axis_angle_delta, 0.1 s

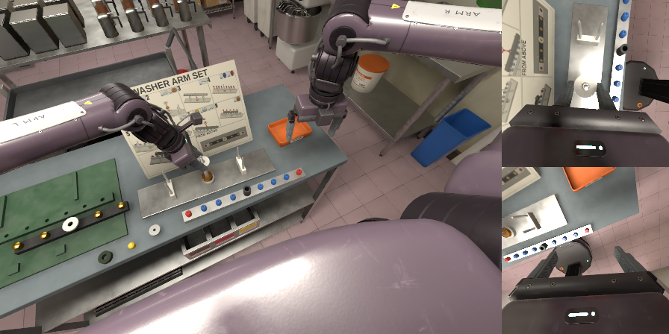R 419 -332 1022, -1 0 -100, -26 -97 0, 110. L 518 -28 922, 0 -37 -93, -100 0 0, 43. Base. Camera 120 -29 1476, 49 -21 -85, -39 -92 0

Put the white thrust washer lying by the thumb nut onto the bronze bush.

right position: 0.0 0.0 0.0
left position: 0.0 0.0 -0.6; rotation: -0.97 -0.05 0.24 0.1; gripper: 3.3
base: 0.0 0.0 0.0
